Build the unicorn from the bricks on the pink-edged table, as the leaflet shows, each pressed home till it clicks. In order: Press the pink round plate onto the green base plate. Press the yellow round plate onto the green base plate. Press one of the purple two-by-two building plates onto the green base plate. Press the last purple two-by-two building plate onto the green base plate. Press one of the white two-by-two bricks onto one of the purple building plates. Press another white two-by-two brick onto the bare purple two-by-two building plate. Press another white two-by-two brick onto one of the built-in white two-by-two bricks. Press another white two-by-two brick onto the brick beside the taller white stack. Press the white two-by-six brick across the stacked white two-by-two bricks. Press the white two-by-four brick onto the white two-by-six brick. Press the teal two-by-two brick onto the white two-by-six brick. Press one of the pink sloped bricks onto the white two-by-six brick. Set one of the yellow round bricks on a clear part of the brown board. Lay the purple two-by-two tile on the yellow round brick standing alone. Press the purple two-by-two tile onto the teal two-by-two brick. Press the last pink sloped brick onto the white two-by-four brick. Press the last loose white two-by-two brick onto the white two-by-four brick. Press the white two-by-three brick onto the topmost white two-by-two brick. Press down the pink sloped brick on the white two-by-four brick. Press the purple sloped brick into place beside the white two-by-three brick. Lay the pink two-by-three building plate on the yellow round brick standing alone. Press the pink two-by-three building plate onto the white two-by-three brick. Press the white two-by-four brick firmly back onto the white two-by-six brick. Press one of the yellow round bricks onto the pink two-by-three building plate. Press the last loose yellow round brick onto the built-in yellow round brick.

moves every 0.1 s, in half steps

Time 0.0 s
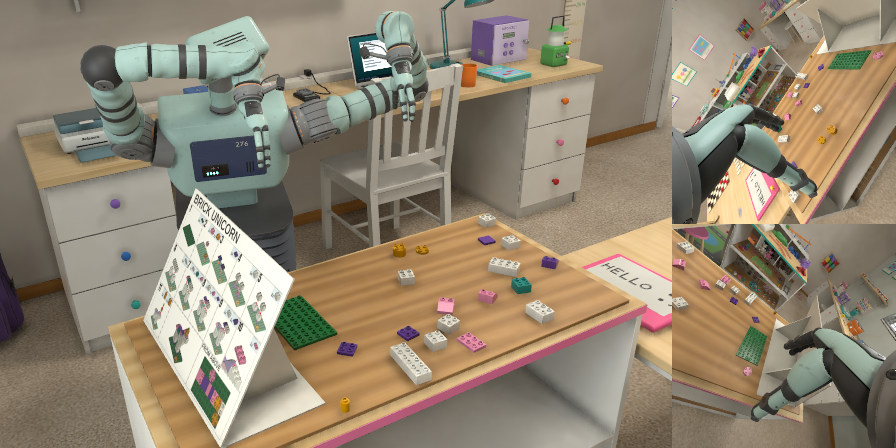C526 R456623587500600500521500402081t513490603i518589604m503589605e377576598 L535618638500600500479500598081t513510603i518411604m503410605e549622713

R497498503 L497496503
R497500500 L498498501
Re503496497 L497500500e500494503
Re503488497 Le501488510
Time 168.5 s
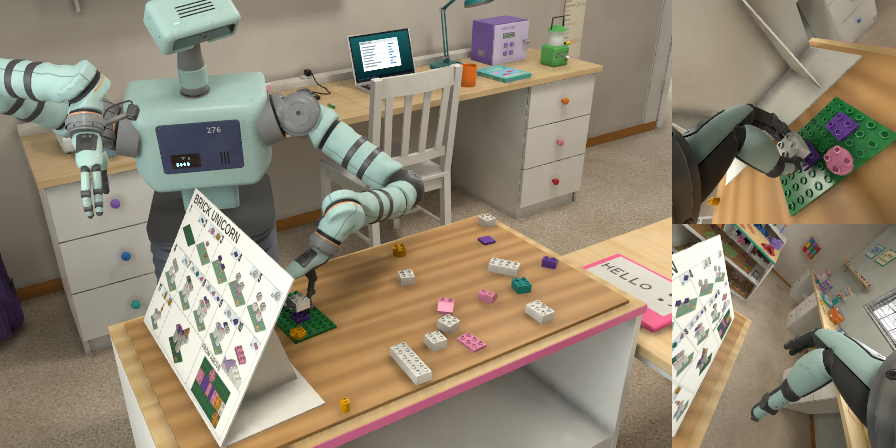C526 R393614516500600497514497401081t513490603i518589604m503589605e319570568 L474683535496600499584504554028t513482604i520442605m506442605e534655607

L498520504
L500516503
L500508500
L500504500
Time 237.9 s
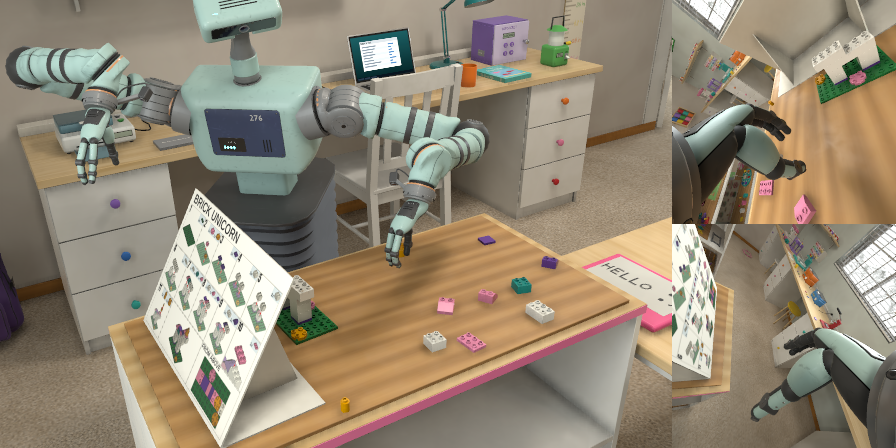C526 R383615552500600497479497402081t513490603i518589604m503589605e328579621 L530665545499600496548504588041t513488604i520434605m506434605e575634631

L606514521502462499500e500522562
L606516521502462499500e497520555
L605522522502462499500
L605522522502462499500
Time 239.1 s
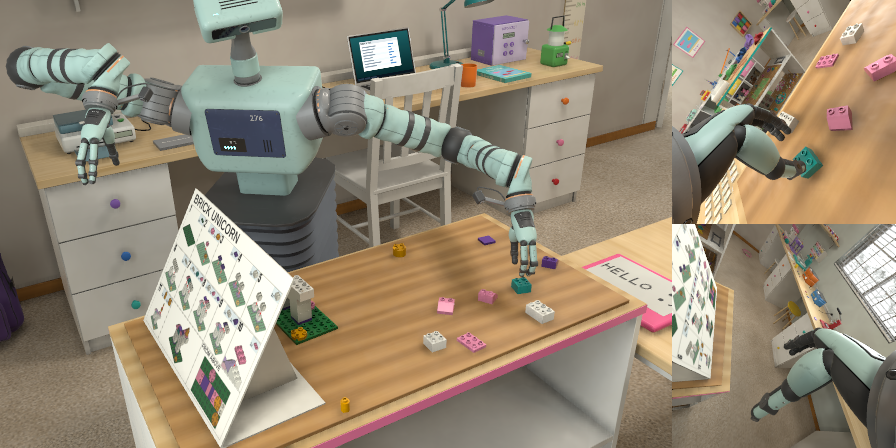C526 R383615552500600497479497402081t513490603i518589604m503589605e328580621 L592680557500600497483503599041t513488604i520434605m506434605e571646652

L511508504
L503502503499498498500
hold
L497496503500500500500
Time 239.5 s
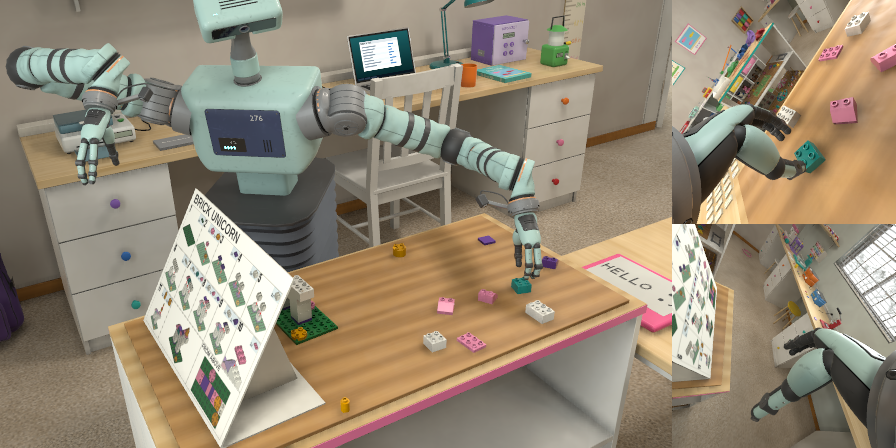C526 R383615552500600497479497402081t513490603i518589604m503589605e328580621 L593681557500600497482503598041t513488604i520434605m506434605e571646652

hold
hold
L498506504
L497518505500498500500
L497530505
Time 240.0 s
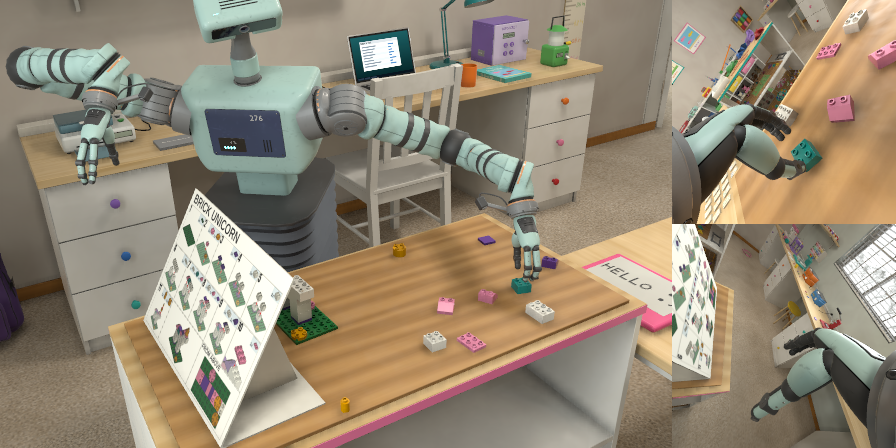C526 R383615552500600497479497402081t513490603i518589604m503589605e328580621 L593684558500600497481503598041t513488604i520434605m506434605e570648652

L497536505500498500500
L498528504
L498516501
L498506501
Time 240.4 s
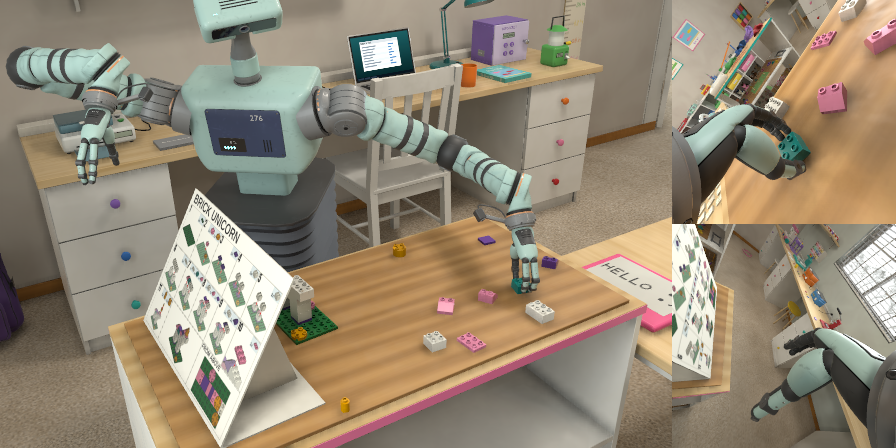C526 R383615552500600497479497402081t513490603i518589604m503589605e328580621 L593691558500600498481502598041t513488604i520434605m506434605e569651652

hold
hold
Lt500496500i499503500m500503500
Lt500494500i499508500m500508500
Li500510500m500510500
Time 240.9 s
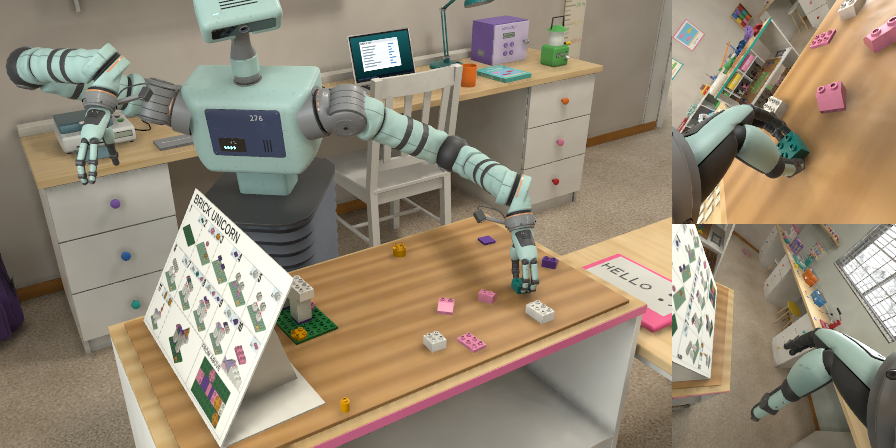C526 R383615552500600497479497402081t513490603i518589604m503589605e328580621 L593691558500600498481502598032t513484604i520439605m506439605e569651652

Lt500495500i500504500m500505500
Lt500501500i500501500
Lt500496499
Lt501493499i500502500m500502499
hold
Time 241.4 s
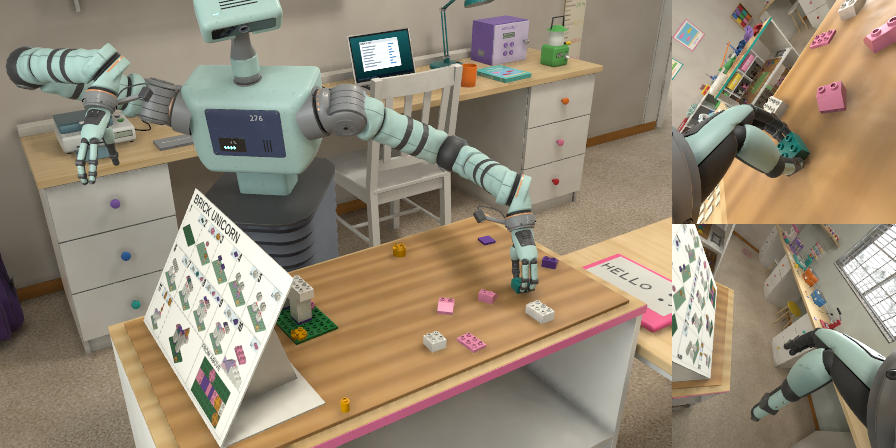C526 R383615552500600497479497402081t513490603i518589604m503589605e328580621 L593691558500600498481503598029t513483604i520441605m506441605e569651652

Lt500493499i500503499m500504499
L498490501i499504499
L498484501
L500476503
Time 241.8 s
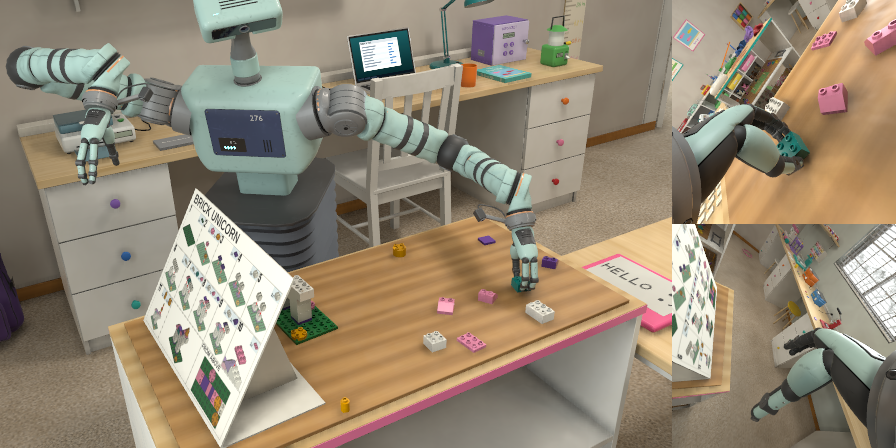C526 R383615552500600497479497402081t513490603i518589604m503589605e328580621 L593690558500600497481503598028t513482604i520441605m506441605e569650652

L498466504
L497460503
L498458501
L500468503
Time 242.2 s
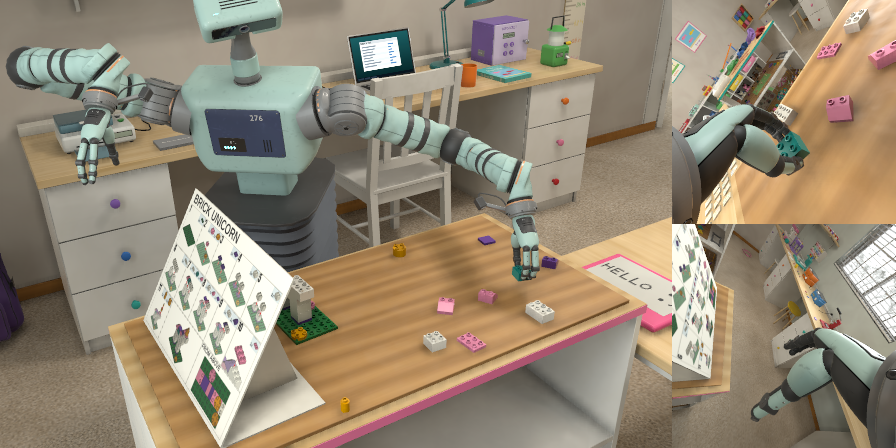C526 R383615552500600497479497402081t513490603i518589604m503589605e328579621 L593682558500600497480503598028t513482604i520442605m506442605e571646653

L500480503
L498490501
hold
hold
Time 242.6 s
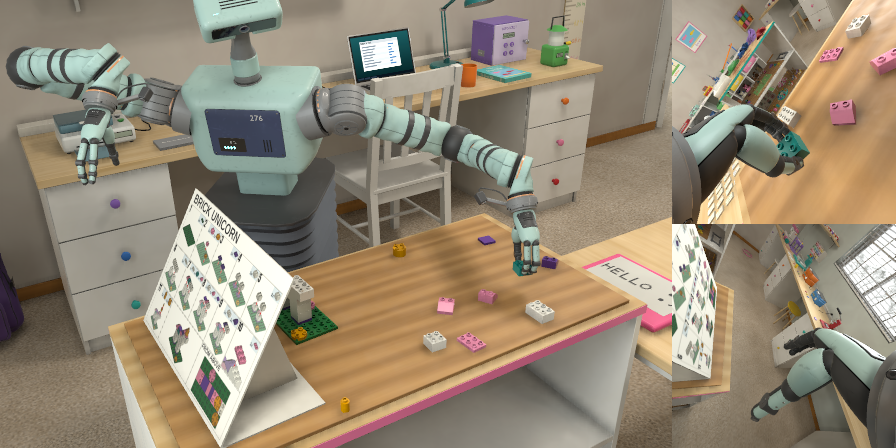C526 R383615552500600497479497402081t513490603i518589604m503589605e328580621 L593680558500600497481503598028t513482604i520442605m506442605e572645653

L483492501500502500500
L463486500500506500500e498504501
L439480496500512500500
L417474494500518500500
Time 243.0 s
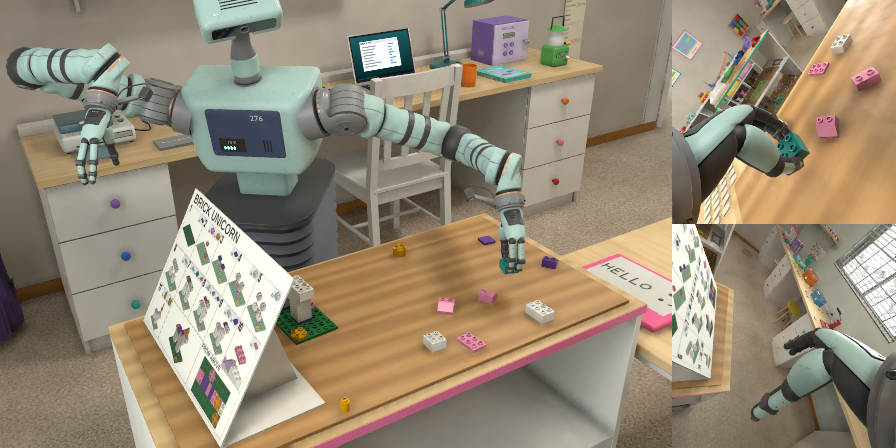C526 R383615552500600497479497402081t513490603i518589604m503589605e328580621 L583677557501600497487503599028t513482604i520442605m506442605e571645653

L404470495500524500500
L400470493500526500500
L400470493500528500500
L398470494500530500500
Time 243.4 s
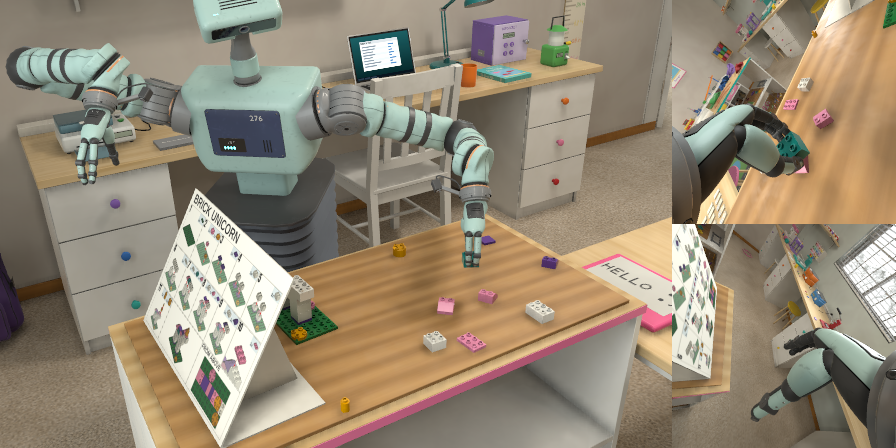C526 R383615552500600497479497402081t513490603i518589604m503589605e328580621 L561672555501600497507502600028t513482604i520442605m506442605e573641652

L398470494500532503500e507486465
L400470493500534503500e508486460
L397472492500536500500e509480451
L397476492500536500500
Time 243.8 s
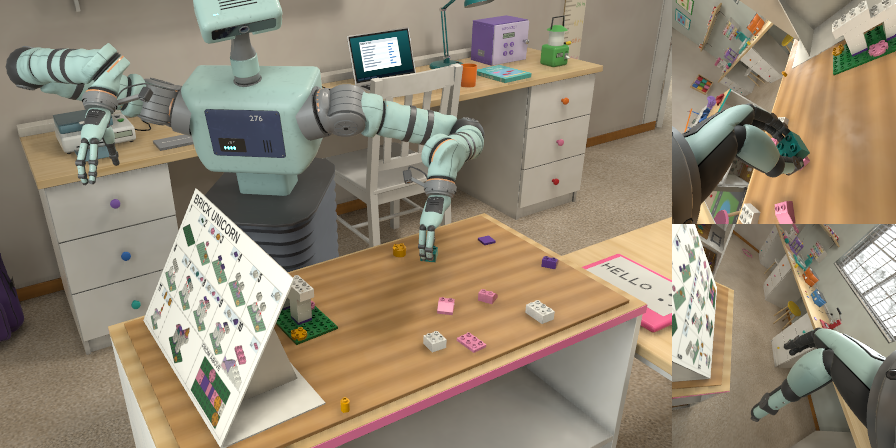C526 R383615552500600497479497402081t513490603i518589604m503589605e328580621 L539666553501600497532502595028t513482604i520442605m506442605e575637644

L397478492500534503500
L397480492500534503500
L397484492500536500500
L394486492498536501500e493468420
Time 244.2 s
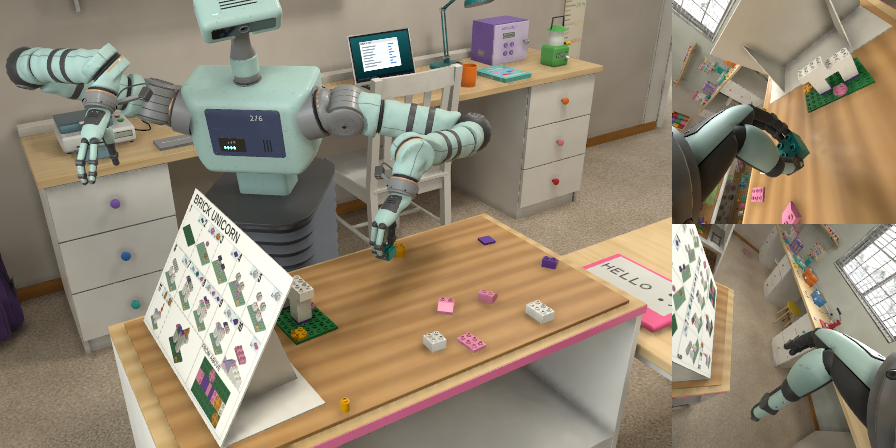C526 R383615552500600497479497402081t513490603i518589604m503589605e328579621 L516663551501600498555502583028t513482604i520442605m506442605e576630629

L394490492498534501500e487470417
L395492494498532501500e479476413
L398492494500530503500e472490411
L397492492500530503500e461520407
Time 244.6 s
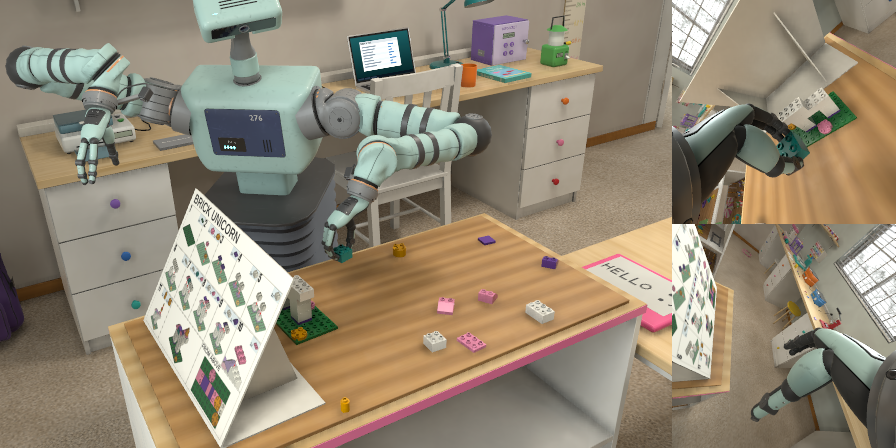C526 R383615552500600497479497402081t513490603i518589604m503589605e328579621 L496663549500600498571502570028t513482604i520442605m506442605e572624610

L396494491498528501500e449548405
L399494491498524501500e440552410
L408500493500520503500e438548424
L424506496498516501500e443542441
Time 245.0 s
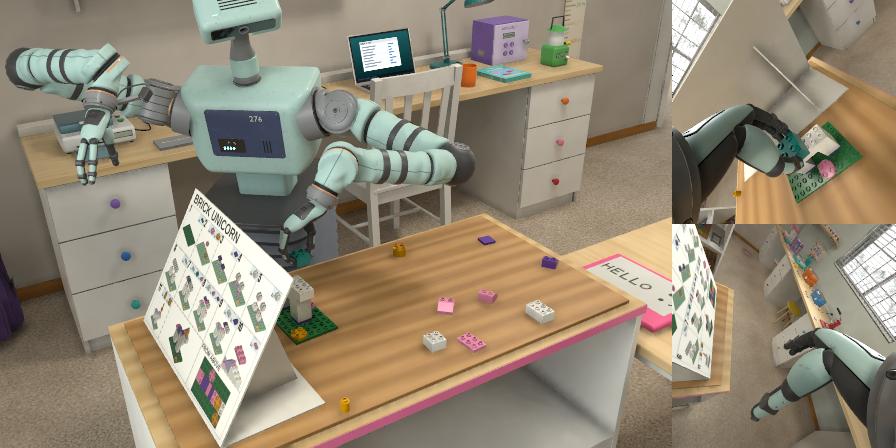C526 R383615552500600497479497402081t513490603i518589604m503589605e328580621 L473663547499600498584502555028t513482604i520442605m506442605e560634592

L449510498498510501500
L474512501
hold
hold
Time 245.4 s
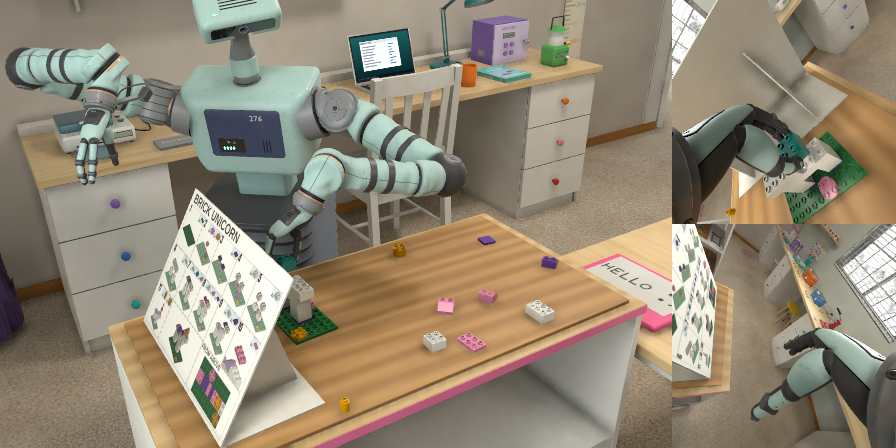C526 R383615552500600497479497402081t513490603i518589604m503589605e328579621 L468666546499600497585502552028t513482604i520442605m506442605e554638587

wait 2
L498498501
hold
L502498499
L503504497
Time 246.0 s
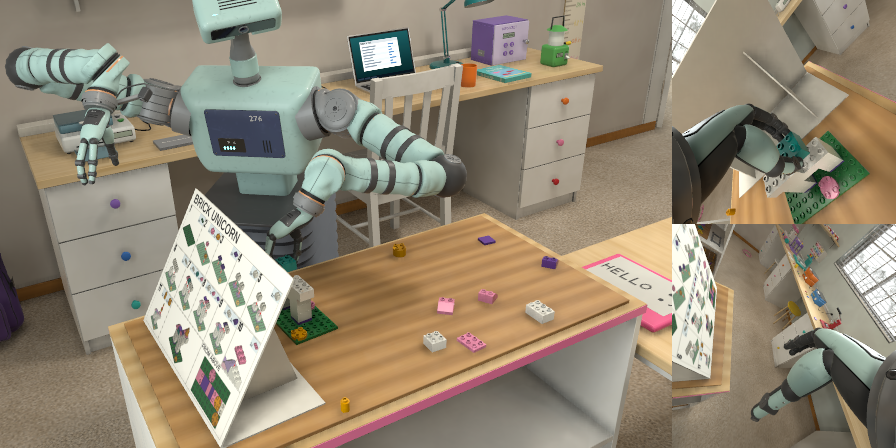C526 R383615552500600497479497402081t513490603i518589604m503589605e328579621 L468666546499600497585502552028t513482604i520442605m506442605e554639587

L502516499
L500526500
L501522502
L501512502
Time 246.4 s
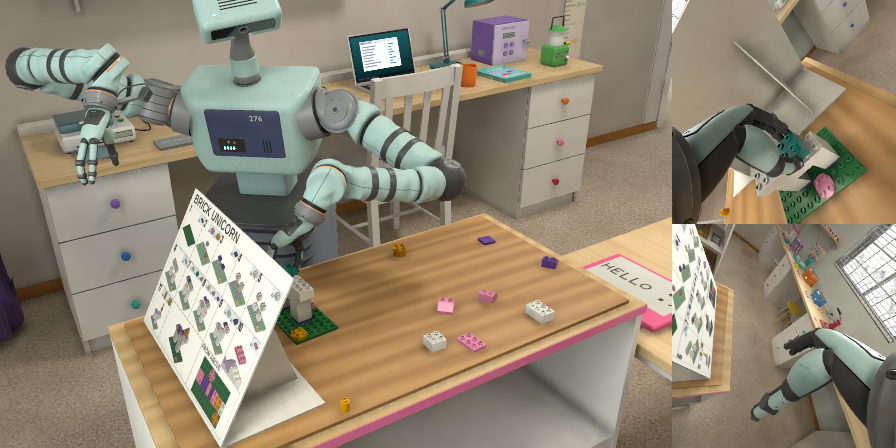C526 R383615552500600497479497402081t513490603i518589604m503589605e328579621 L468671546499600497585502552028t513482604i520442605m506442605e554642588

L500504500500500500500
L500502500
L501504502
L500504503
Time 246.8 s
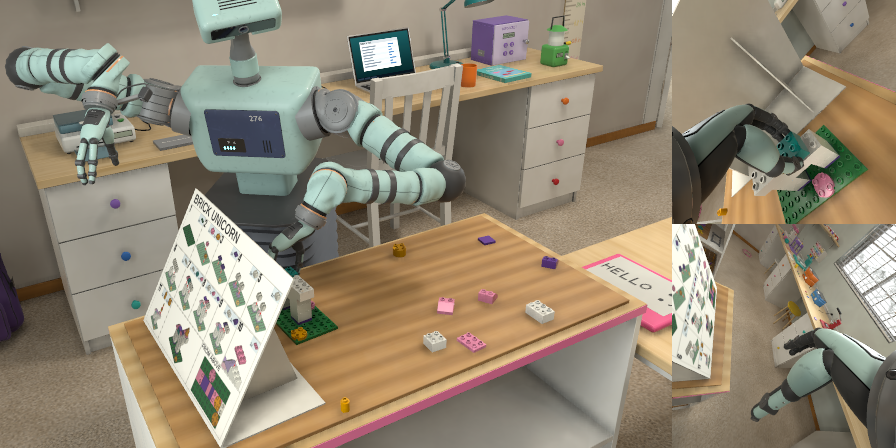C526 R383615552500600497479497402081t513490603i518589604m503589605e328579621 L469673545499600497585502552028t513482604i520442605m506442605e554643589

L500502503
hold
hold
Lt501491498i500504499m499506498
L500502503t502482496i500508499m499510497
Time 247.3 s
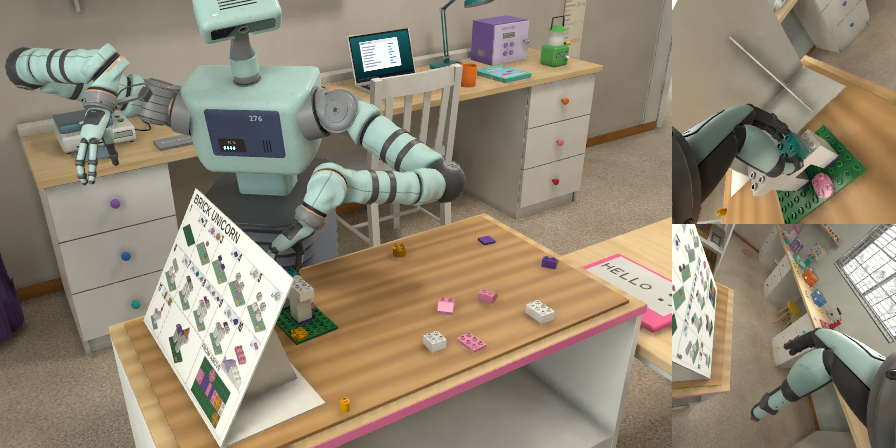C526 R383615552500600497479497402081t513490603i518589604m503589605e328579621 L468673545499600497585502552027t513482604i520442605m505442605e554643589

L500506503t503474492i499513497m499514495
L501508502t503473492
L501512502t503473491
L501514502i499513496
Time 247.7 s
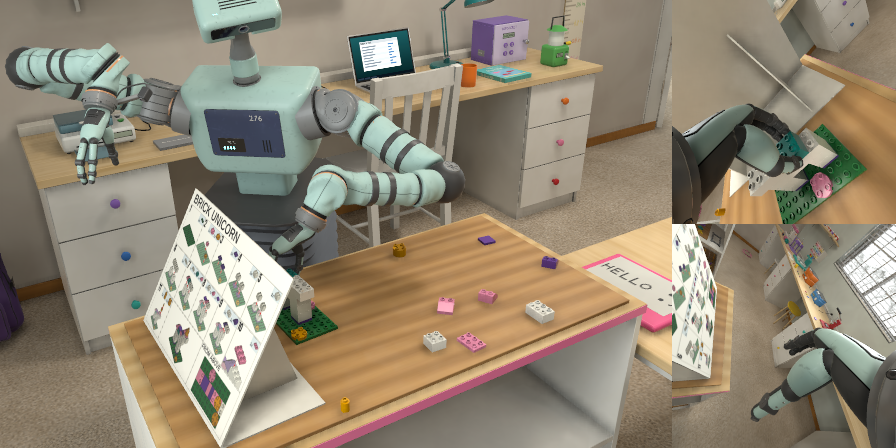C526 R383615552500600497479497402081t513490603i518589604m503589605e328579621 L469674545499600497585503552026t512481604i520443605m505443605e554644589

L500512503
hold
hold
L500504503t501486497i499507499m500507498
L500498503t500499500i500500501m500500501
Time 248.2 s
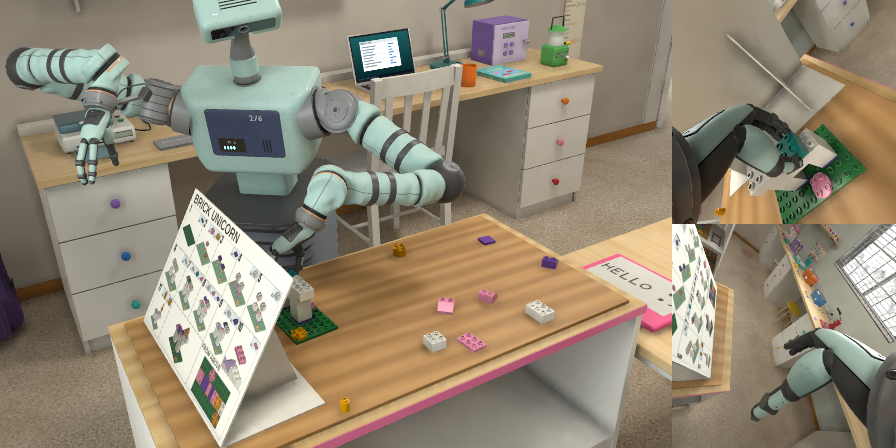C526 R383615552500600497479497402081t513490603i518589604m503589605e328580621 L469674545499600497585502552026t512481604i521442605m506442605e554644589

L500496503t500501500i500499500m500499500
L500492503t500501500i500499500m500498500
L500482503t500501499i500498499m500498499
L500472503t500502500i500497500m500498500
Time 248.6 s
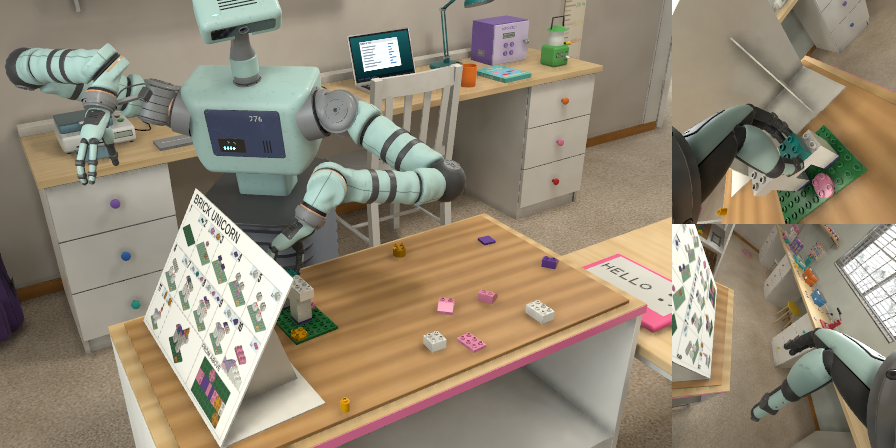C526 R383615552500600497479497402081t513490603i518589604m503589605e328580621 L468672545499600498585502552031t512484604i521440605m506440605e554642589

L500464503t500507500i500492500m500493500
L498458501t500506500m500493500
L498454501t500504500
L501454502i499498500
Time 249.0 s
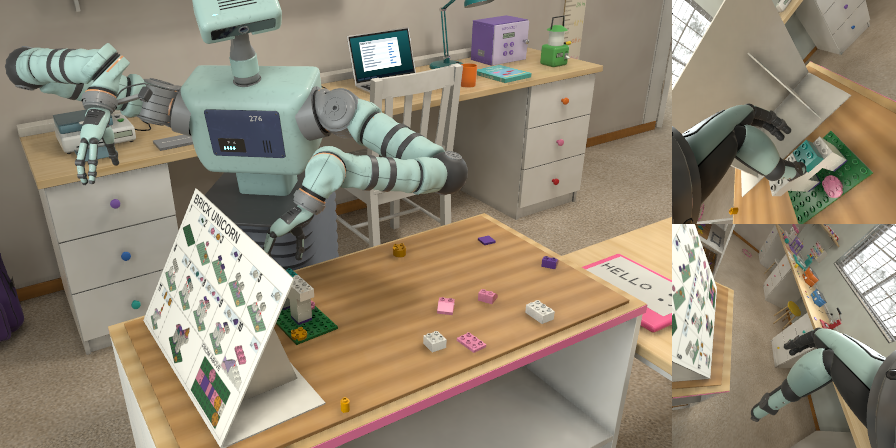C526 R383615552500600497479497402081t513490603i518589604m503589605e328579621 L468663545499600497585502552044t512489604i521433605m506433605e555637587

L500462503e495486491
L500476503
L500488503
hold
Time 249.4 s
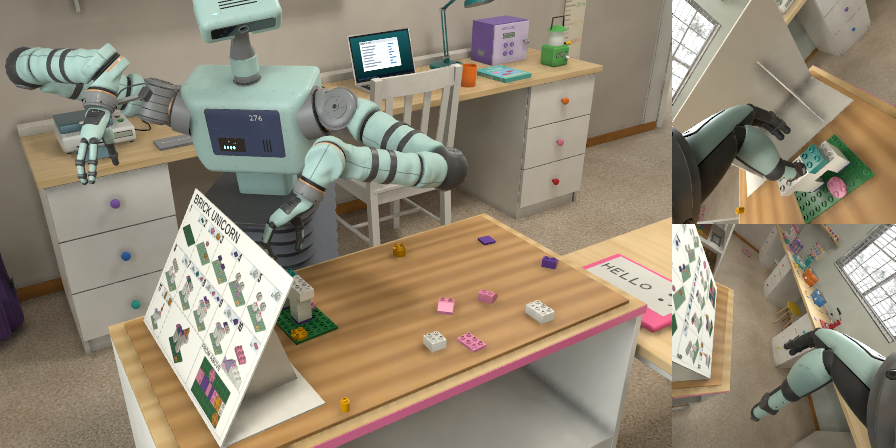C526 R383615552500600497479497402081t513490603i518589604m503589605e328579621 L468659545499600497585502552045t512490604i520433605m506433605e554634586

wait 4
L501498502
hold
hold
hold
B501499503
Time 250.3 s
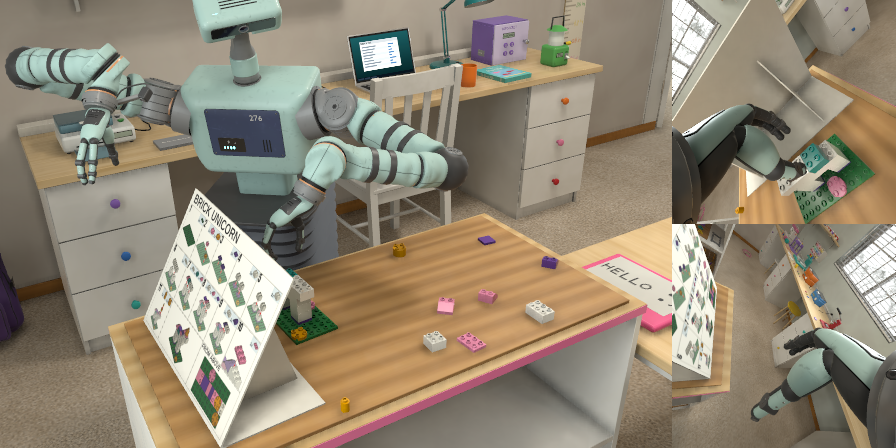C526 R383615552500600497479497402081t513490603i518589604m503589605e328579621 L469659545499600498585502552045t512490604i520433605m506433605e555634586

B503496511
B506492523
B509489535
B512485546
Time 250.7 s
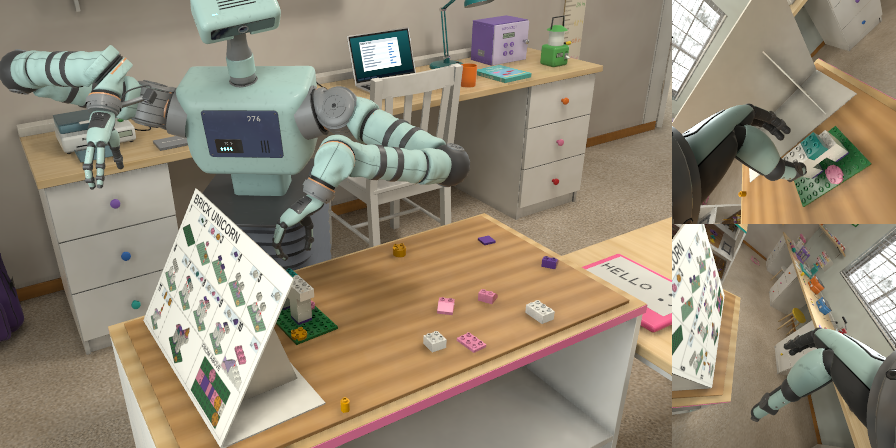C526 R389615545500600497487497401081t513490603i518589604m503589605e328579611 L475659545499600497581502559045t512490604i520433605m506433605e556634591

B515482555
B517479563
B519477570
B520476573
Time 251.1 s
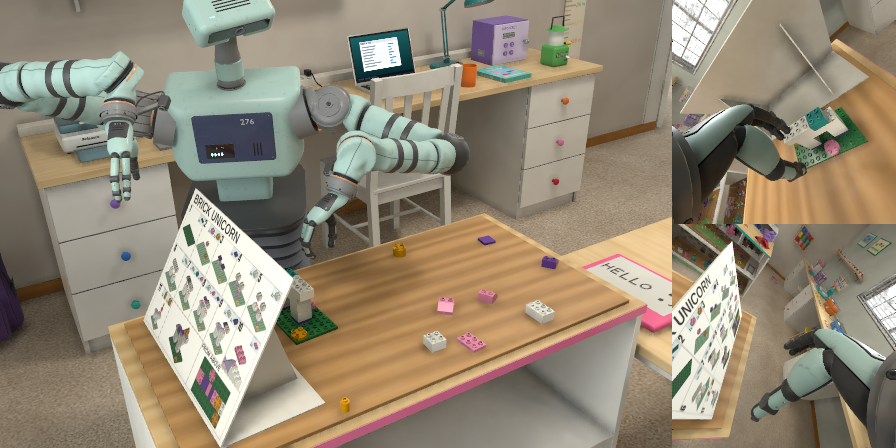C526 R404615530500600497507497400081t513490603i518589604m503589605e331579584 L488659547500600497567502574045t512490604i520433605m506433605e559634608

B521476575
B521476575
B520476573
B519478569
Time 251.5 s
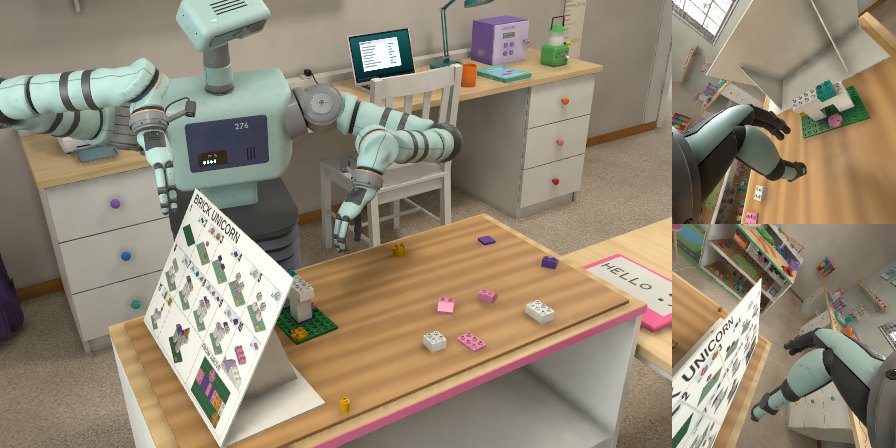C526 R423615517501600498527497404081t513490603i518589604m503589605e342579553 L501659551500600497551502586045t512490604i520433605m506433605e559634627

B517480562
B514482554
B512485544
B509489533
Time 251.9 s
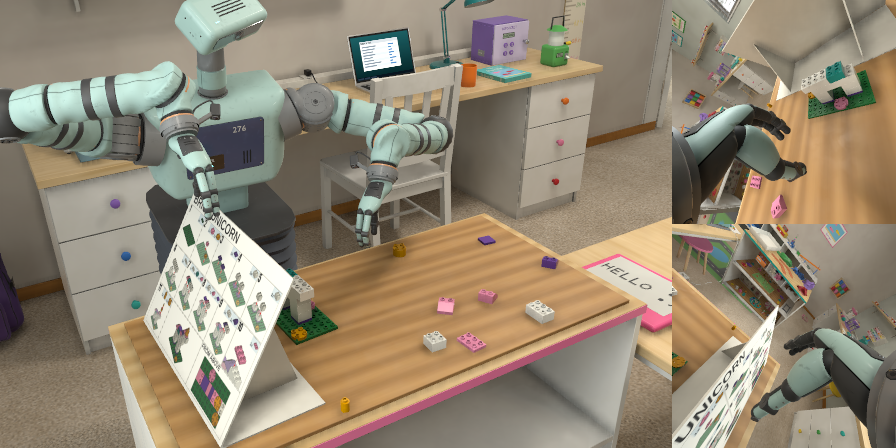C526 R441615510501600498544497410081t513490603i518589604m503589605e354579532 L512659558501600497535502594045t512490604i520433605m506433605e555634642

B506493522
hold
hold
hold
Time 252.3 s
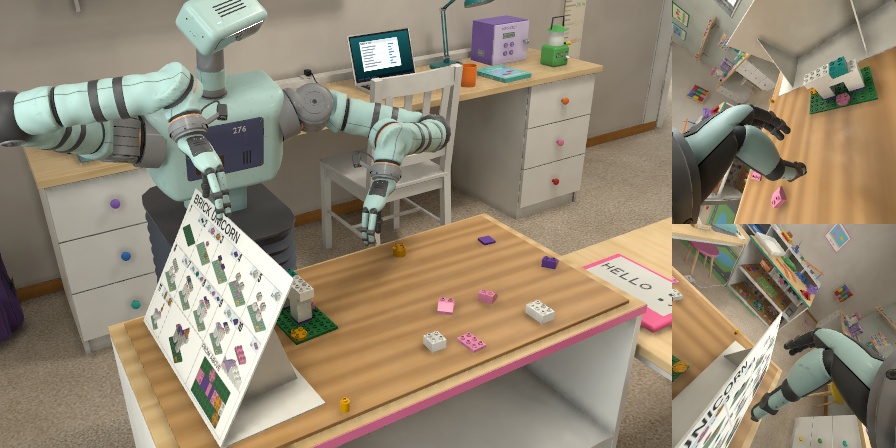C526 R444615509502600498546497411081t513490603i518589604m503589605e357579527 L514659559501600497532502595045t512490604i520433605m506433605e554634645

hold
hold
hold
hold
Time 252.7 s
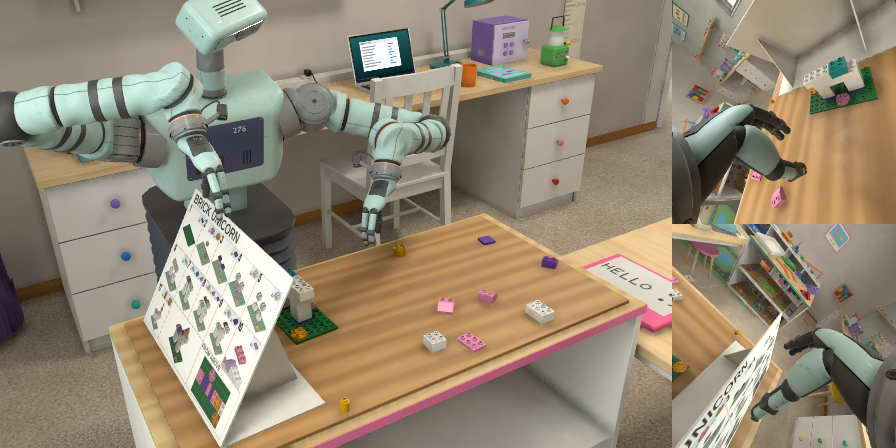C526 R444615509501600498546497411081t513490603i518589604m503589605e357579527 L514659559501600497532502595045t512490604i520433605m506433605e554634645

hold
L509500498500492500500t501498500i500501500m500501500
L519506492500482500500t501495500i500502500m500502500
L530512486500468500500t500498500i500501500m500501500
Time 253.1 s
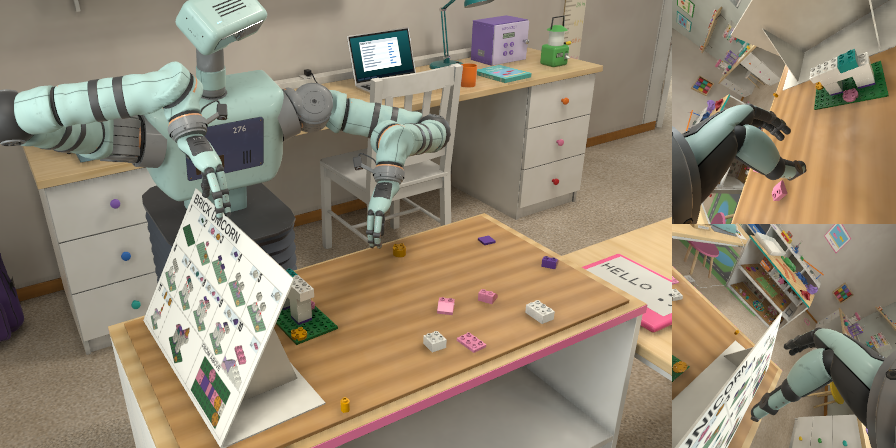C526 R444615509502600498546497411081t513490603i518589604m503589605e357579527 L517660557501600498523502597041t513487604i520434605m506434605e554634645

L539514481500456500500
L541514481500450500500t500501500
L537516482499448498500
L536516483499448498500
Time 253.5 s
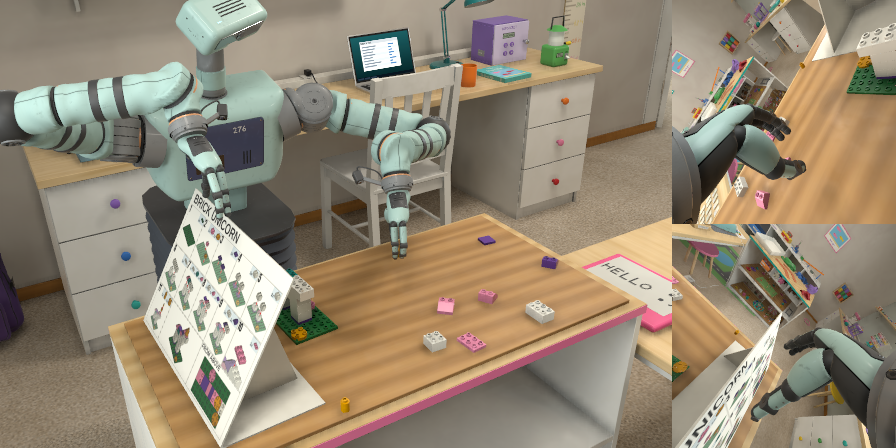C526 R444615509501600498546497411081t513490603i518589604m503589605e357579527 L526665553501600498485502599041t513487604i520434605m506434605e554635643

L534514484500448500500
L531514484499448498500e491518471
L531514484499448498500
L531514484499448498500
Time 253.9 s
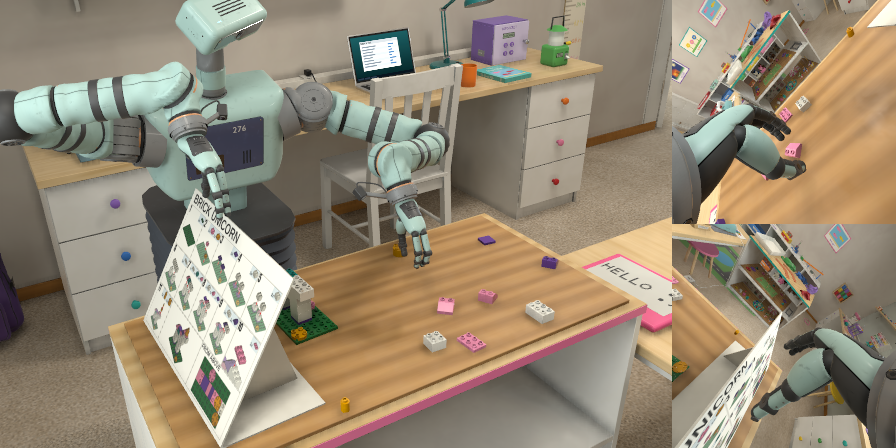C526 R444615509502600498546497411081t513490603i518589604m503589605e357579527 L534668549501600498448502586041t513487604i520434605m506434605e553637638

L531518484499446498500
L531518484500446500500
L532518486500448500500
L534520484499448498500
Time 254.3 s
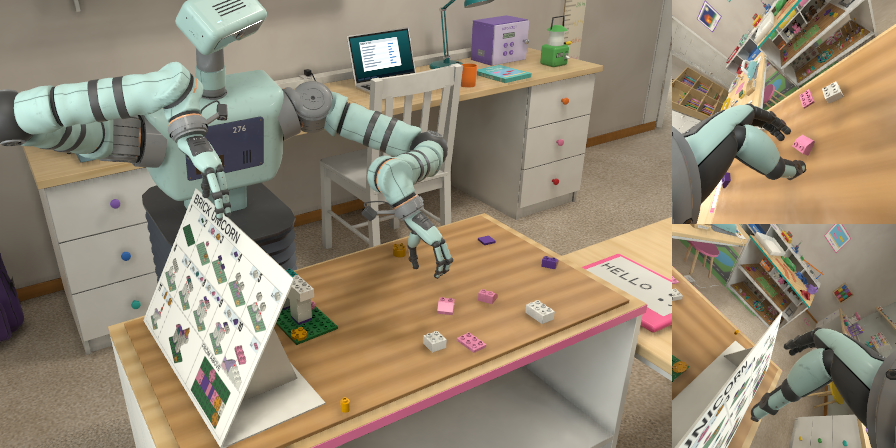C526 R444615509501600498546497411081t513490603i518589604m503589605e357579527 L541673546501600499419502559041t513488604i520434605m506434605e550640630

L536524483499448498500
L533524483499454498500
L530524486500462497500
L521520490500476497500
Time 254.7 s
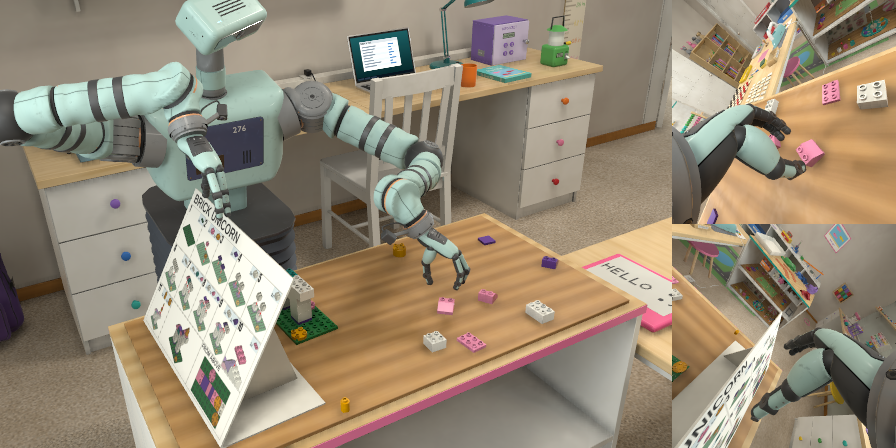C526 R444615509502600498546497411081t513490603i518589604m503589605e357579527 L549679542503600500405503530041t513488604i520434605m506434605e546643622

L510516497500488500500
hold
L498500501
L498498501
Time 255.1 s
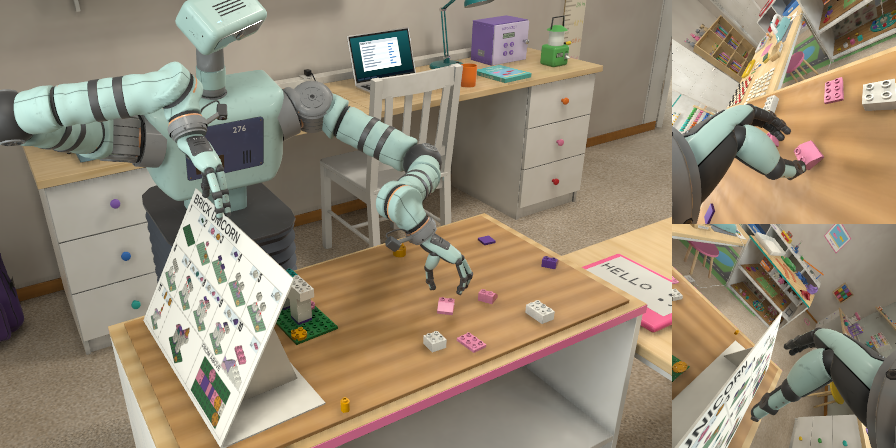C526 R444615509502600498546497411081t513490603i518589604m503589605e357579527 L549681541502600500404502527041t513488604i520434605m506434605e545644621

hold
L498498501
L500508503
L500522503
L500534503499498498500
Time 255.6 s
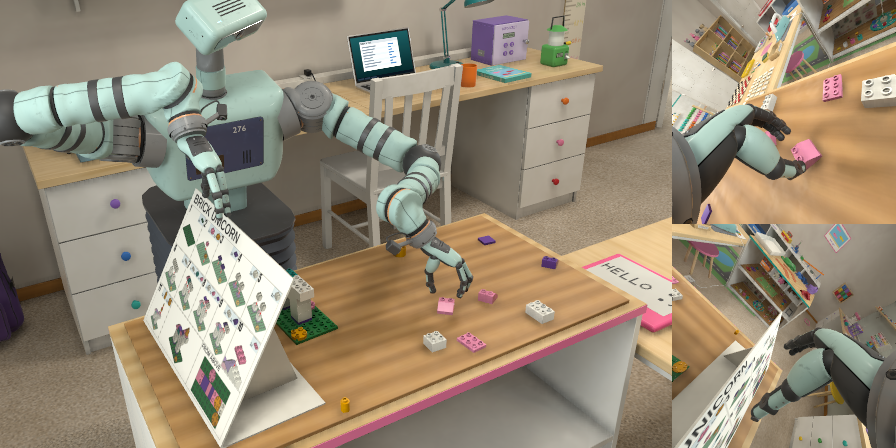C526 R444615509502600498546497411081t513490603i518589604m503589605e357579527 L550684541502600500404502527041t513488604i520434605m506434605e545645621

L500538503
L500530503
L500518503
L498506501
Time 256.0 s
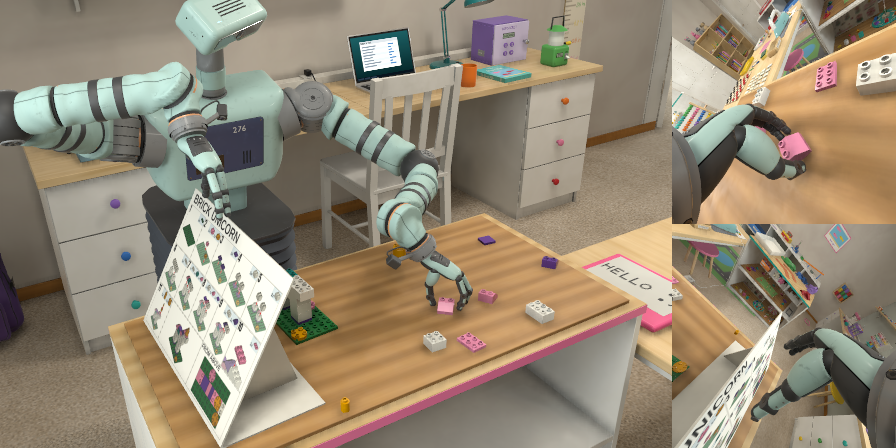C526 R444615509502600498546497411081t513490603i518589604m503589605e357579527 L550691542503600499404503526041t513488604i520434605m506434605e544648622

hold
hold
Lt500497500i500503500m500503500
Lt500492500i500508500m500508500
Lt500498500i500501500m500501500
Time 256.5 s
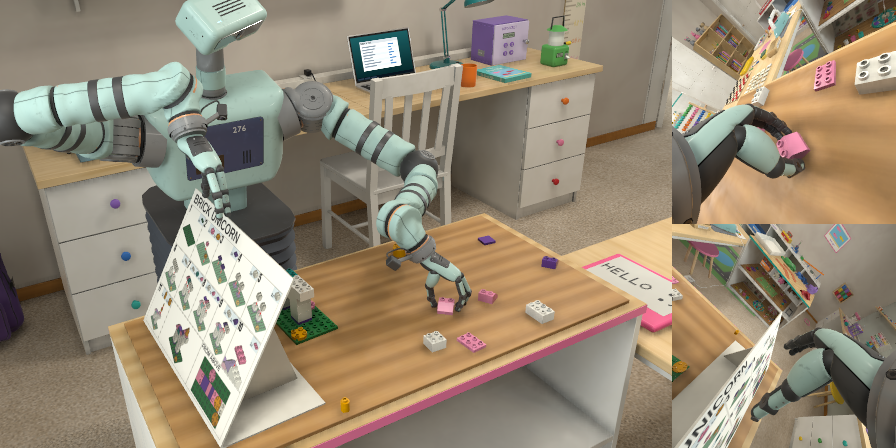C526 R444615509502600498546497411081t513490603i518589604m503589605e357579527 L550692542503600499404503526032t513483604i520438606m506438605e544648621

Lt500494499i500503499m500502499
Lt500497500i500505500m500504500
Li500505500m500504500
Lt500502500i500499500m500501500
Lt500496500i500500499
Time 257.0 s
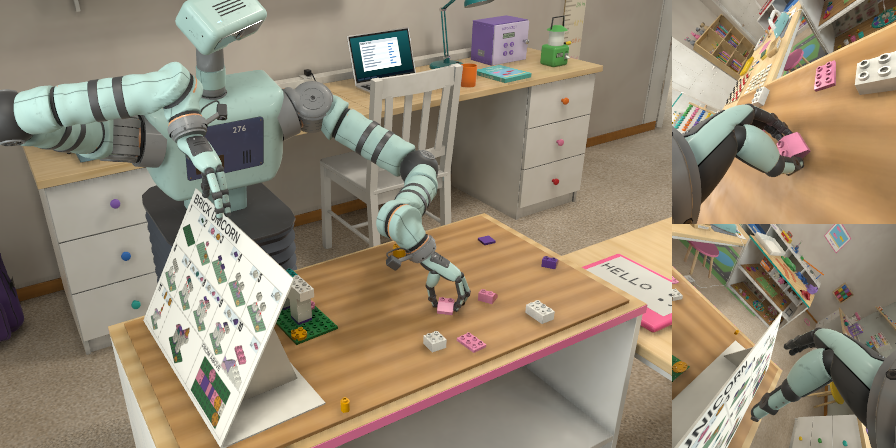C526 R444615509502600498546497411081t513490603i518589604m503589605e357579527 L550692542503600499404503526030t513483604i520440605m506440605e544648621

Lt501493498i500501499m500501499
Lt501493499i500503500
Li500504500m500503500
L498492501
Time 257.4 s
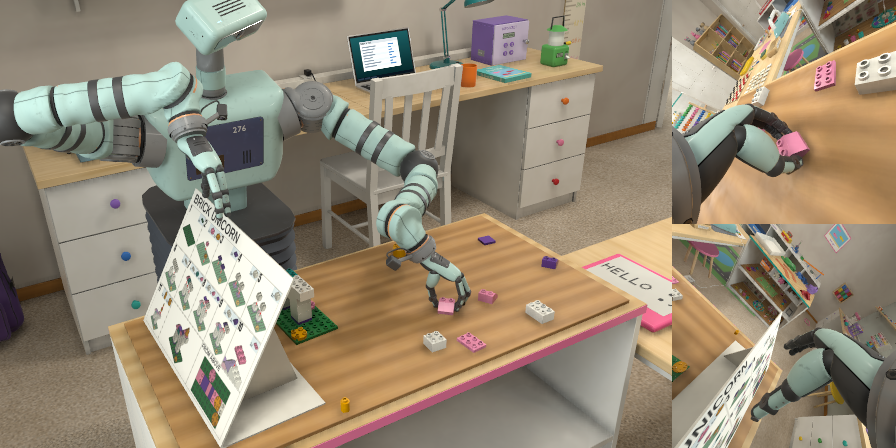C526 R444615509502600498546497411081t513490603i518589604m503589605e357579527 L550692542503600499404503526028t513481604i520440605m506440605e544648621

L498486501
L498476501t500494499
L500464503
L500456503
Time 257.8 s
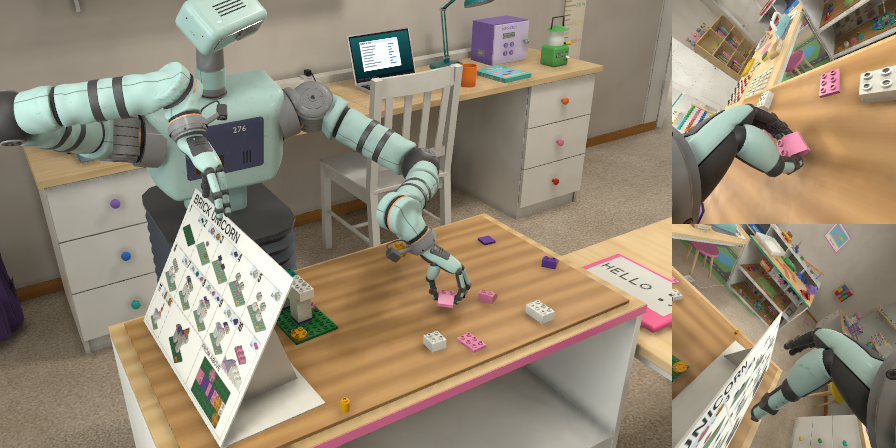C526 R444615509502600498546497411081t513490603i518589604m503589605e357579527 L550686542503600499404503526028t513481604i520440605m506440605e544647621

L500452503
L498464501
L498480501
hold
